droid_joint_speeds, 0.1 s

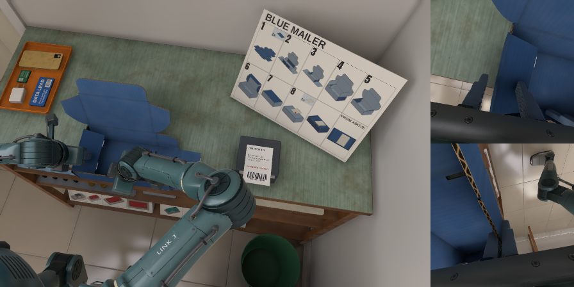R joints 94 36 -128 108 97 -32 -31, 397 -82 34, -1 43 -90, -100 -5 -1, 3. L joints 57 23 -77 109 40 -96 -98, 438 43 75, 36 2 -93, 7 -100 0, 47. Torso joints 415. Base. Camera 156 -402 984, 40 7 -92, 19 -98 1

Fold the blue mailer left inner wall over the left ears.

[0.00, 0.00, 0.00, 0.00, 0.00, 0.00, 0.00, 1.00, -0.03, -0.01, -0.02, -0.03, -0.02, 0.06, 0.00, 0.61, 0.000, 0.000, 0.000, 0.00]
